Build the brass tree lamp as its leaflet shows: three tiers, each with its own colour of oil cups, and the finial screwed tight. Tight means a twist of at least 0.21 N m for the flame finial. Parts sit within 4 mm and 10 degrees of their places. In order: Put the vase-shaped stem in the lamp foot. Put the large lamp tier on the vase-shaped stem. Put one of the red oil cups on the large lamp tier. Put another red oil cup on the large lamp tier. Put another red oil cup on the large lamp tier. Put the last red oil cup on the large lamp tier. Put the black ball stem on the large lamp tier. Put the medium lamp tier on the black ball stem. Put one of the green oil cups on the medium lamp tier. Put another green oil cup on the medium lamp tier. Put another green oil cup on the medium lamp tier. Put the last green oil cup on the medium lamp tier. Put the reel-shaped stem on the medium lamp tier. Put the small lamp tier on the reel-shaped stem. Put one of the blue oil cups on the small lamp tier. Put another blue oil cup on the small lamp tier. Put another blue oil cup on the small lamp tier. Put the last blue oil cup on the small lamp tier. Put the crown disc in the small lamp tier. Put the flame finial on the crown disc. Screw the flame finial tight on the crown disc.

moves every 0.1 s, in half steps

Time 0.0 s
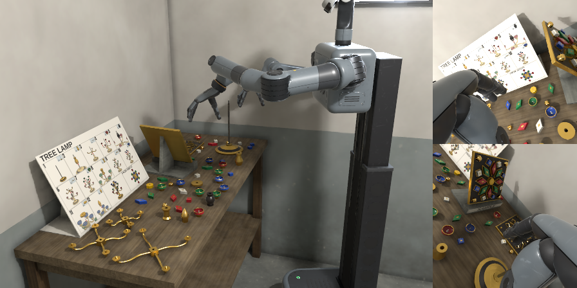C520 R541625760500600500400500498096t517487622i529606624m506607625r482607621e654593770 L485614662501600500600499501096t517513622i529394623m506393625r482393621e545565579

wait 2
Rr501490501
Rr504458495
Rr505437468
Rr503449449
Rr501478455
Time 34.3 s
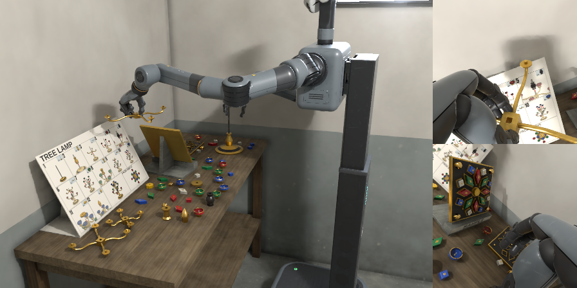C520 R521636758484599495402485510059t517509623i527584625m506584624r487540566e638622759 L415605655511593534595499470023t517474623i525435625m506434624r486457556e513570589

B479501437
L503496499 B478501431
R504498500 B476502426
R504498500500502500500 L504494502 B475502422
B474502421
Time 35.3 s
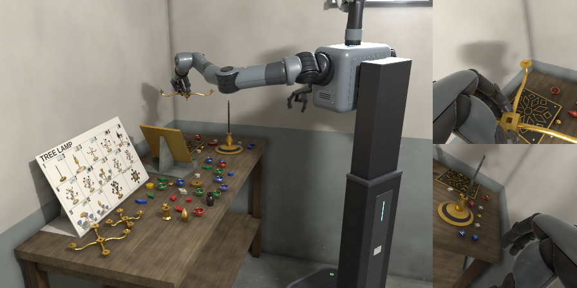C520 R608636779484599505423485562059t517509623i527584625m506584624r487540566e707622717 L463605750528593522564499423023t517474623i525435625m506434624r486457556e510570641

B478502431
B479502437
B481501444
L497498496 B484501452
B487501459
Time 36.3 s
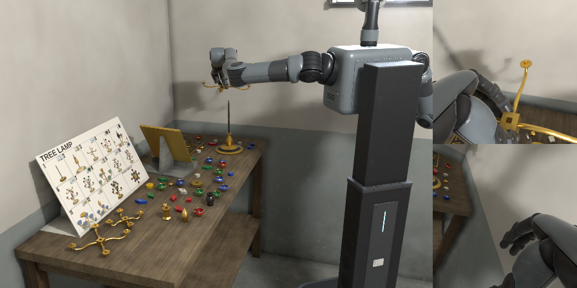C520 R656636768486599509446485583059t517509623i527584625m506584624r487540566e731622680 L509605785533593513538499407023t517474623i525435625m506434624r486457556e520570667

Lt504470489m500515493
hold
hold
hold
hold
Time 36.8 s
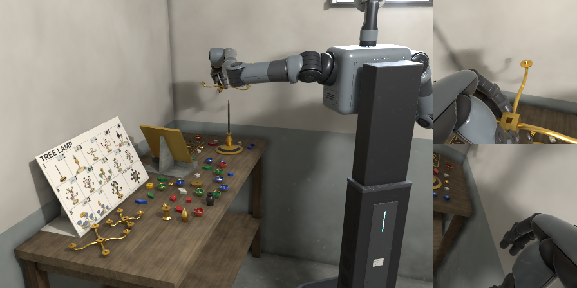C520 R656636769486599509445485582059t517509623i527584625m506584624r487540566e731622680 L508605785533593513538499407023t517474623i525435624m506434624r486457556e520570668

hold
L500500500 B500500500
L503512504
L508526506500502500500
L512538511
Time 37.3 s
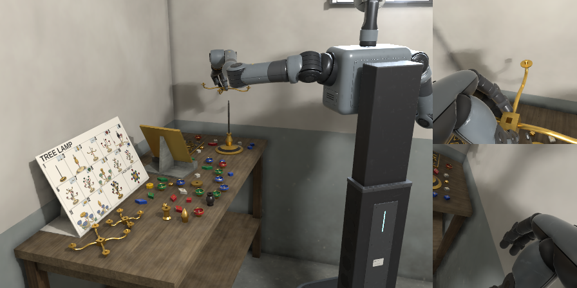C520 R656636769487599509445485582059t517509623i527584625m506584624r487540566e731622680 L509608786534593513537499407023t517474623i525435624m506434624r486457556e521572668

L513546514500502500500
L511540510500502500500
L504528505
L503512499500502500500
hold
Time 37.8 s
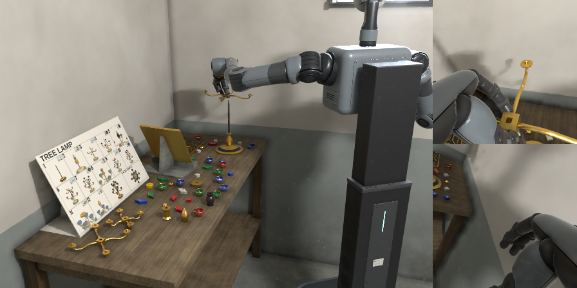C520 R656636769487599509445485582059t517509623i527584625m506584624r487540566e731622680 L511618788534593512535499407023t516474623i525435624m506434624r486457556e523576671

hold
hold
hold
L500498500
L501498498
L505500498
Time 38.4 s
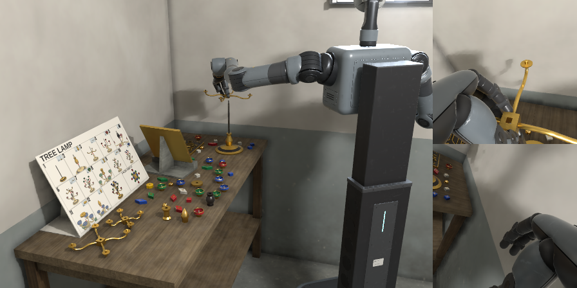C520 R656636769486599509445485582059t517509623i527584625m506584624r487540566e731622680 L511618788534593512535499406023t516474623i525435624m506434624r486457556e523576671

L508504497
L511506497498500499500
L508504497
L505504498
L503506499
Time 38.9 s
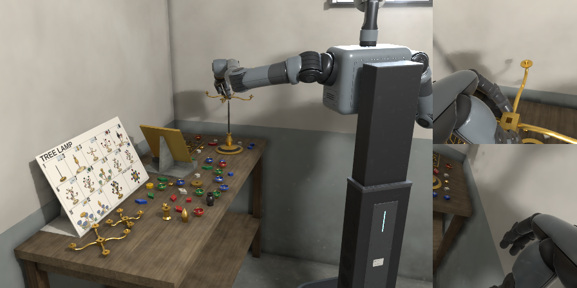C520 R656636769486599509445485582059t517509623i527584625m506584624r487540566e731622680 L513620788534593511535498406023t516474623i525435624m506434624r486457556e523577670

L501508498
L500508500
L500508500
L501506498
L499508497
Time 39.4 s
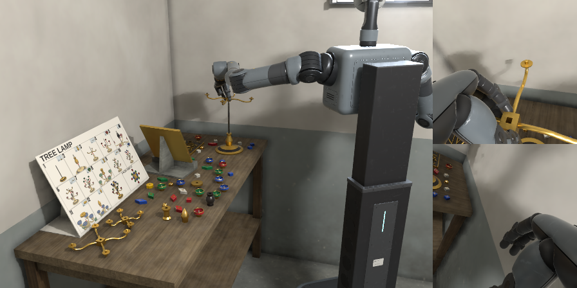C520 R656636769486599509445485582059t517509623i527584625m506584624r487540566e731622680 L513623788534593511535498406023t516474623i525435625m506434624r486457556e523578671

L501508498
L501508498
L502508496
L502508496
L501508498t505471490i499516494
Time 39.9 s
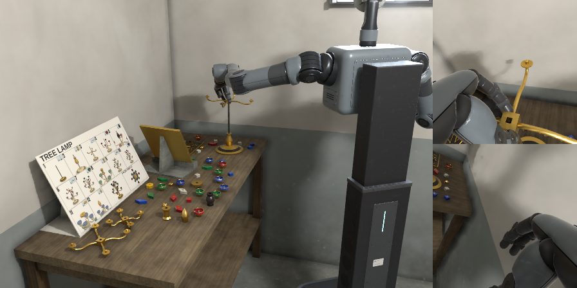C520 R656636769486599509445485582059t517509623i527584625m506584624r487540566e731622680 L513626788534593511535498406023t516474623i525435625m506434624r486457556e524579671

L502508496
L502506496
L502504496498502499500
hold
hold
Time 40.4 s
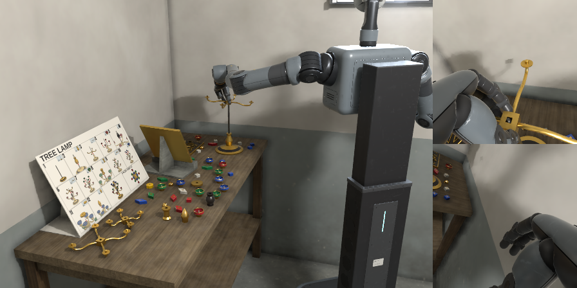C520 R656636769486599509445485582059t517509623i527584625m506584624r487540566e731622680 L513627788535593511535498406023t516474623i525435624m506434624r486457556e524579671

hold
L502518496
L501538498
L501562498
L501582498
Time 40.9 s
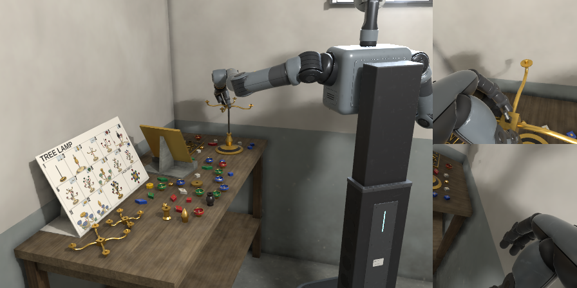C520 R656636769486599509445485582059t517509623i527584625m506584624r487540566e731622680 L512635788535593511535498406023t516473623i525435624m506434624r486457556e526583673

L501592498
L502592496
L502590496e528528521
L501586498e531524527
L502572496e531522527
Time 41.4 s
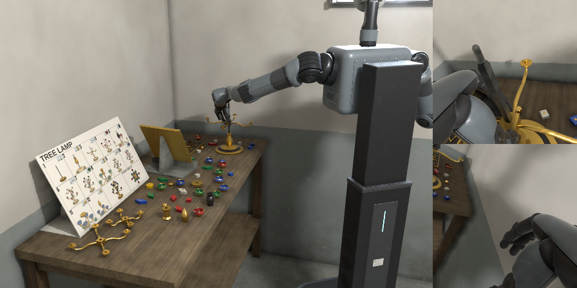C520 R656636769487599509445485582059t517509623i527584625m506584624r487540566e731622680 L513659788535593510534497406023t517473623i525435624m506434624r486457556e533591678

L502556496e528518524
L502536496e521512520
L502522496e515506514
L502508496e505502507
Le501502503
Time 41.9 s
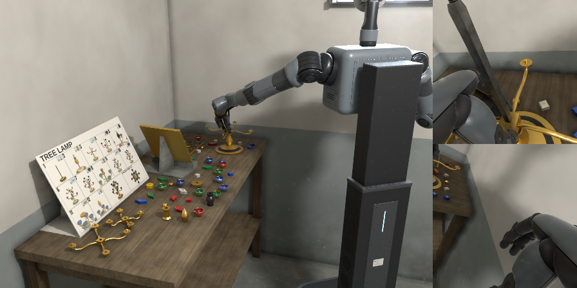C520 R656636769486599509445485582059t517509623i527584625m506584624r487540566e731622680 L513668788535593511535498406023t516473623i525434624m506434624r486457556e539593683

hold
Lm500516492
L502504496t504479494i499513496m500512494
Lt501493498i500504499m500504498
L501502498t500501500i500499500m500499500
Lt500501500i500499500m500499500
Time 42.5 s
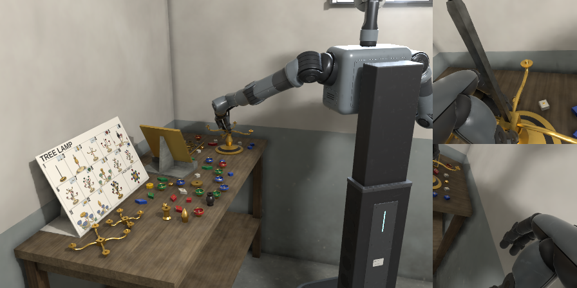C520 R656636769486599509445485582059t517509623i527584625m506584624r487540566e731622680 L513668788535593511535498406026t516475623i525433624m506431625r486457556e539593683

Lt500502500i500499500m500499500
Lt500502500i500498500m500499500
Lt500506500i501494500m500496499r500501502
Lt501511500i501487500m500489499r500501505
Lt501512500i502483500m500485499r500502507
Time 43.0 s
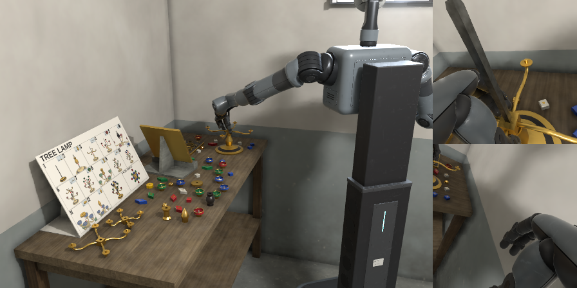C520 R656636769486599509445485582059t517509623i527584625m506584624r487540566e731622680 L513668788534593511535498406044t517483623i526423624m506423624r487459560e539593683

Lt500508500i501491500m500491500r500502506
Li500498500m500498500r500501505
L498494499i500502500
L495478497r500500502
L487460495
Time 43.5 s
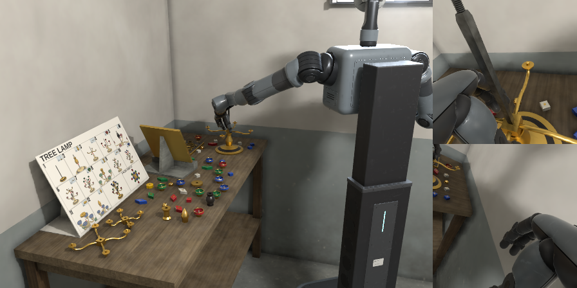C520 R656636769486599509445485582059t517509623i527584625m506584624r487540566e731622680 L512665788534593510535498406055t517489623i527418624m506418624r487460566e538593682

L478440491499496502500
L472428479498492504500
L472438450495486506500e437470421
L477456423494480508500t500501500i500498500m500498500
L486480405493478510500
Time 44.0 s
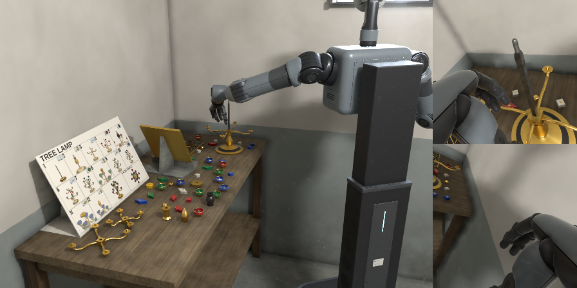C520 R656636769486599509445485582059t517509623i527584625m506584624r487540566e731622680 L504651775527596511547496412056t517489623i527417624m506417624r487460566e524586664

L492498402493478510500
L495510401493476510500
L496518402493476510500
L498524402491478509500
L498530402491478509500
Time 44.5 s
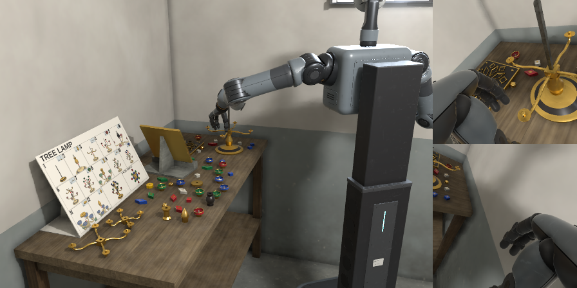C520 R656636769486599509445485582059t517509623i527584625m506584624r487540566e731622680 L503655748516598508565496424057t516490623i527416624m506416624r487460566e517581639

L496538406493476510500
L496548411493476510500e503496450
L496560419490478511500e507508461
L497568431490478511500e511526474
L499572450493478510500
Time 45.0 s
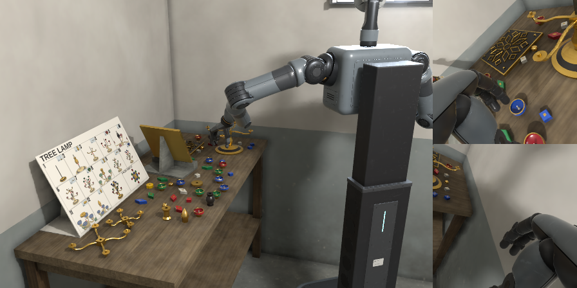C520 R656636769486599509445485582059t517509623i527584625m506584624r487540566e731622680 L501670726504600503581498441058t516490623i527416624m506416624r487460566e518583627

L499568468494482508500
L499556484495488506500
L499538493495492504500
L501520498499496502500
hold
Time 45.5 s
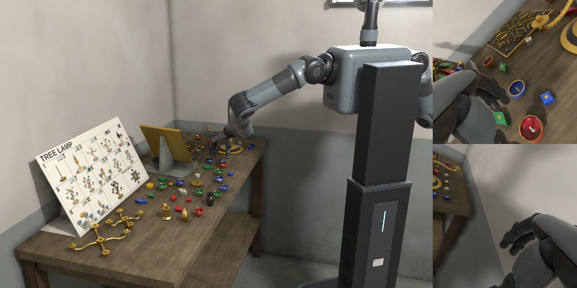C520 R656636769486599509445485582059t517509623i527584625m506584624r487540566e731622680 L501681723500600500585500448058t516490623i527416624m506416624r487460566e522592627

hold
hold
hold
L503510504
L507522508500498500500
L510532512
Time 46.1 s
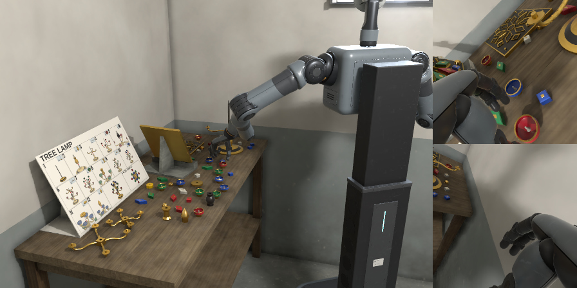C520 R656636769486599509445485582059t517509623i527584625m506584624r487540566e731622680 L502684724500600500586500449058t516490623i527416624m506416624r487460566e523595628

L512538513t500496500i500503500m500503500
L507538508t500491500i499509500m500508500
L503532504t500487500i499512500m500512500
L502524501t500489500i499512500m500512500
L502516501t501497500i500501500m500501500
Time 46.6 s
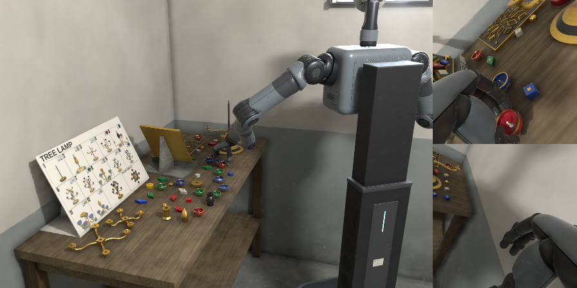C520 R656636769486599509445485582059t517509623i527584625m506584624r487540566e731622680 L503692726500600500586500449035t516479623i526428625m506428625r487460566e527601632

Lt501491499i500503500m500502499r500499498
Lt502484497i500506499m500505498r500500497
Lt501484496i499508498m500508497r500500497
Lt501482495i499511497m500511497r500500497
Lt501483496i499511498r500500497
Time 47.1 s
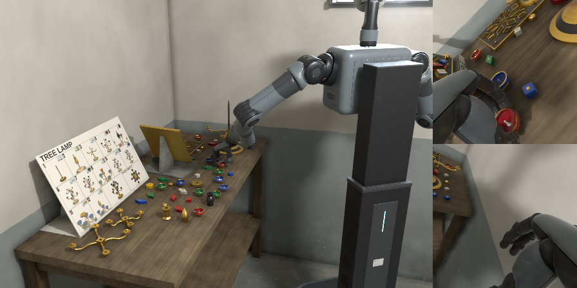C520 R656636769486599509445485582059t517509623i527584625m506584624r487540566e731622680 L503693726500600500586500449032t517476623i526428624m506427624r487460562e527602632

Lr500500497
L500500500r500500497
hold
Lt501482495r500499498
hold
L501490498e491488500
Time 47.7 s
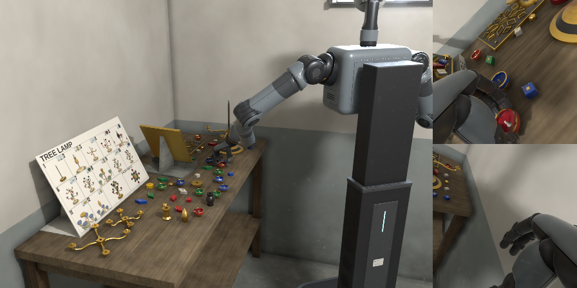C520 R656636769486599509445485582059t517509623i527584625m506584624r487540566e731622680 L503693726500600500586500449032t516477623i526429625m506428624r487459558e527602632

L501470498r500499499
L502444505
L507424513
L517416524
L529418544
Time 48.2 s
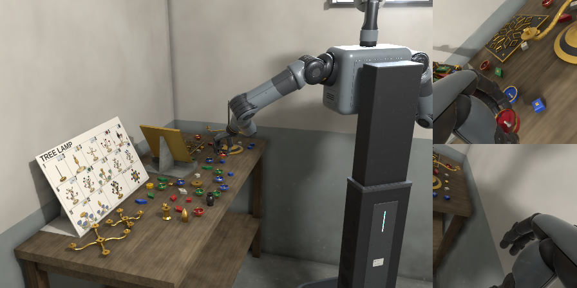C520 R656636769486599509445485582059t517509623i527584625m506584624r487540566e731623680 L505678728500600501586500449032t516477623i526429625m506428624r487458557e522594630

L539426560e492490541
L546436573
L549448579
L552456583
L555462582
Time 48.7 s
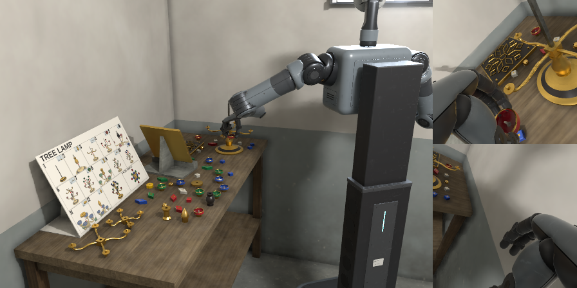C520 R656636769487599509445485582059t517509623i527584625m506584624r487540566e731622680 L518661748500600500586500448032t516477623i526429625m506428624r487458557e524596645

L558464584
L558468584
L561472583e535506585
L562478577e537502582
L558484566e538502571
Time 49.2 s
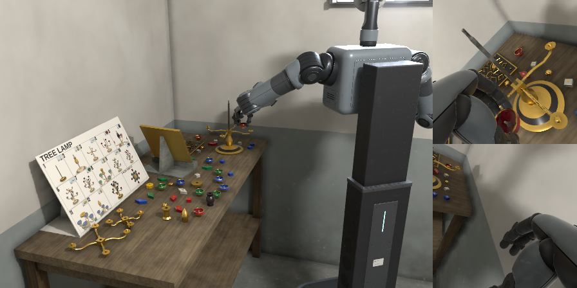C520 R656636769487599509445485582059t517509623i527584625m506584624r487540566e731622680 L534653770500600500586500448032t516477623i526429625m506428624r487458557e533600668

L548492551
L535496536
L523498521
L510498507
hold
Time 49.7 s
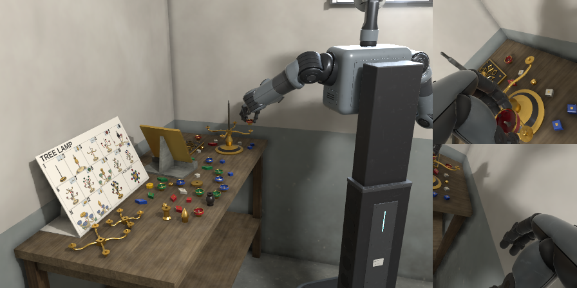C520 R656636769486599509445485582059t517509623i527584625m506584624r487540566e731622680 L543652779500600500585500448032t516477623i526429625m506428624r487458557e539600677

hold
hold
L504510500503500499500
L508522502
L507528499503500499500
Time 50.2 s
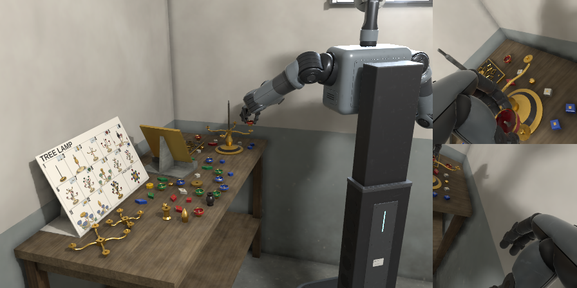C520 R656636769486599509445485582059t517509623i527584625m506584624r487540566e731622680 L544654779500600501585501448032t516477623i526429625m506428624r487458557e540601677

L504524500504500500500
L503522499
L502520501
L500516500
L500512500
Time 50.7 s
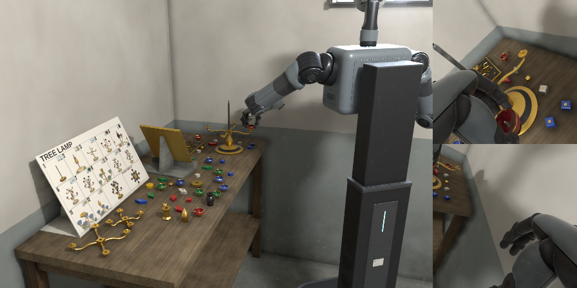C520 R656636769486599509445485582059t517509623i527584625m506584624r487540566e731622680 L544660779500600503585502448032t516477623i526429625m506428624r487458557e541603676

hold
L501502498
hold
hold
Lt502486497i500507498m500507498r500499499
L500498500t501495499i500502499m500502499r500499500
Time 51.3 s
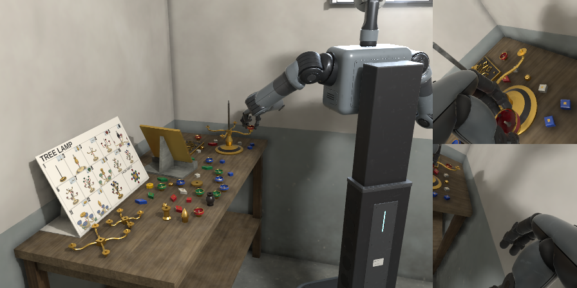C520 R656636769486599509445485582059t517509623i527584625m506584624r487540566e731622680 L544661779500600503585502448032t516477623i526429625m506428624r487458557e541604676

Lt500501500i500499500m500499500r500501500
Lt500501500i500499500m500499500r500501501
Lt500502500i500498500m500498500
Lt500502500i500498500m500498500
Lt500506500i501494500m500495500r500500501
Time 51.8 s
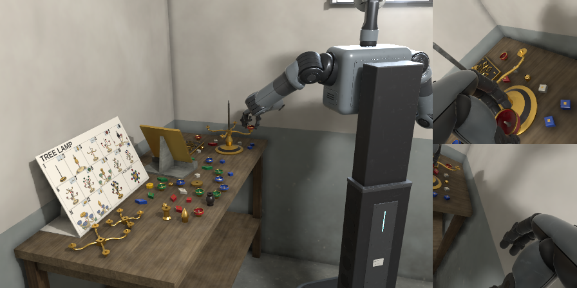C520 R656636769486599509445485582059t517509623i527584625m506584624r487540566e731622680 L544661779500600503585502448038t516480623i526426624m506425624r487458557e541604676

Lt500511500i501490500m500490500r500501505
Lm500492500r500502506
Lr500501506
Lr500500504
R496500498 L500496500r500500503
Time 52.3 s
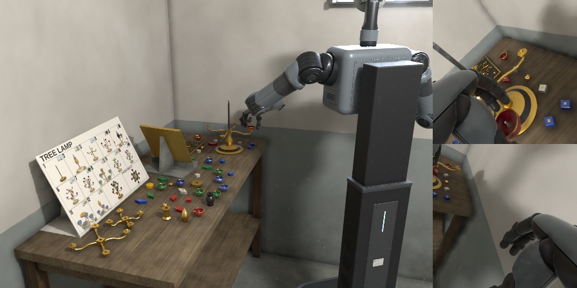C520 R656636769486599509445485582059t517509623i527584625m506584624r487540566e731622680 L544661779500600503585502448058t516490623i527416624m506416624r487460565e541604676

R484500487500496500500 L500480500t501500500
R466498474500492500500 L498460499
R447498459500490500500 L496440494500506500500e474478493
R430500448500486500500 L495422488500514500500
R418498440500482500500 L492410485500520500500
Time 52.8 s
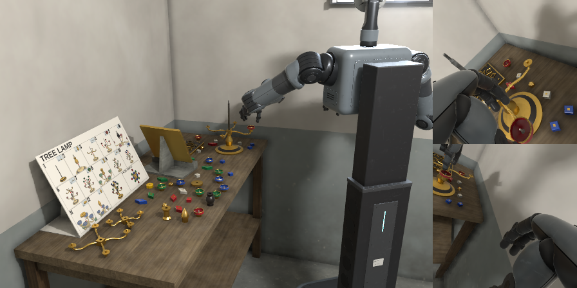C520 R645636761486599508439485578059t517509623i527584625m506584624r487540566e727624680 L544648778500600503583502444058t517490623i527416624m506416624r487460566e536600674

R414498436500482500500 L489406481498522499500
R412498435500482500500 L490404479498524499500
R412500435499482502500 L491404478498524499500e462456474
R412500435499482502500 L491404478500524500500e464454475
R414500436500482500500 L490402479500524500500e469456477
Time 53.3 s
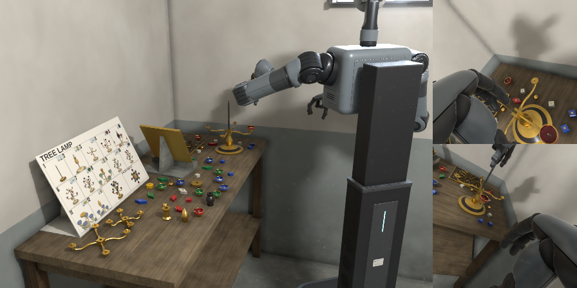C520 R621636743485599506427485566059t517509623i527584625m506584624r487540566e717628683 L541622772501600503568502427058t517490623i527416624m506416624r487460566e526589667

R421498439500482500500 L489404478498524499500e474458480
R432500449500484500500 L489406481498522499500e476456481
R449500463499490502500 L491414482500520500500
R466500474499494502500 L495424484500518500500
R484498487500496500500 L496442487498514499500
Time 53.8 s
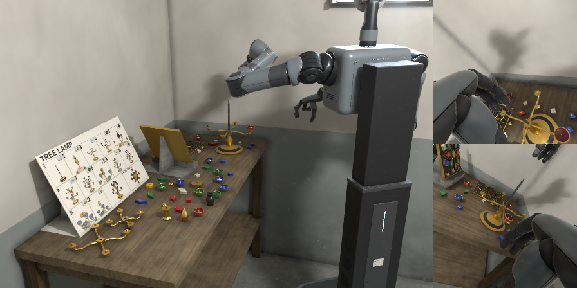C520 R604636731484599504419485557059t517509623i527584625m506584624r487540566e708629686 L538598767502600503552502415058t517490623i527416624m506416624r487460566e520579662

R496498495 L496460491498508499500
R500500500 L499480497500504500500
hold
hold
hold
hold
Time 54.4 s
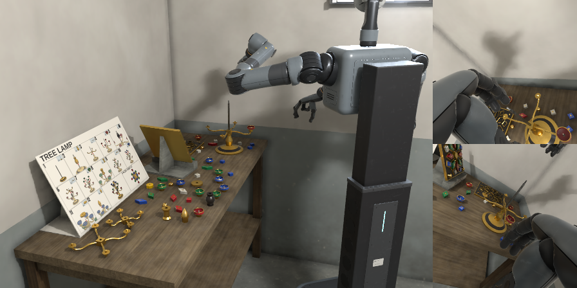C520 R603636730484599504419485557059t517509623i527584625m506584624r487540566e707629686 L538593766502600503548501413058t517490623i527416624m506416624r487460566e519576661

L500500500 B507500506
B518500515
B531501526
L493508510 B542501535
B551502542
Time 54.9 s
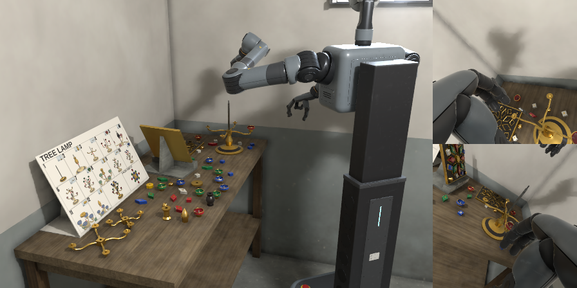C520 R594635738484599503415485551059t517509623i527584625m506584624r487540566e700629702 L526592769501600503555502416058t517490623i527416624m506416624r487460566e514576664

B557502546
B561503550
R497500496 B560503549
L499498497 B558503548
B553502541
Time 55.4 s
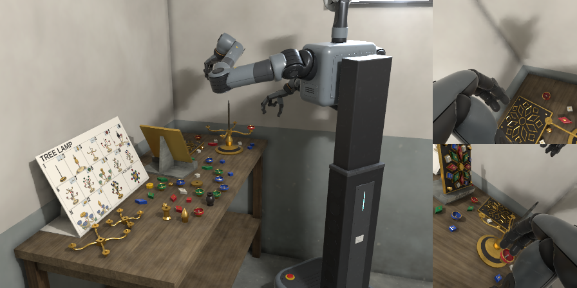C520 R564636758484599500407485535059t517509623i527584625m506584624r487540566e676629741 L492593776501600503569501428058t517490623i527416624m506416624r487460566e500576670

R501498498 B545502535
B535501527
B523501518
R507496495 L507494495 B510500507
B502500504
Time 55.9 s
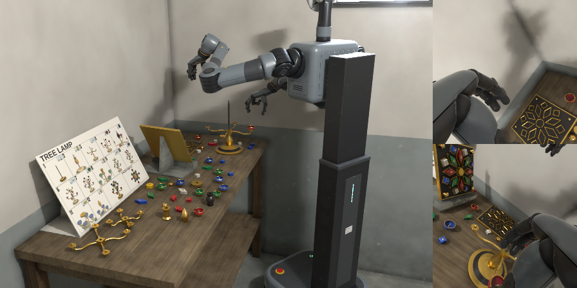C520 R548636766485599498404486526059t517509623i527584625m506584624r487540566e661629759 L474594778501600503575501434058t517490623i527416624m506416624r487460566e493576672

B499500508
B499500517
B500500526
L494504499 B500500533
B500500538
